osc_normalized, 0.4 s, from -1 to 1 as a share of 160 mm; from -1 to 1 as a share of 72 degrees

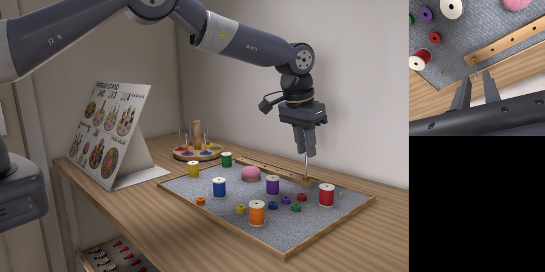R 680 -329 97, 19 -7 -98, 37 93 0, 22. Base. Camera -20 -650 333, 70 67 -25, 68 -73 -5

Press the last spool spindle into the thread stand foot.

[-0.001, -0.009, -0.137, 0.000, 0.000, 0.000, 0.60, 0.000, 0.000, 0.000]
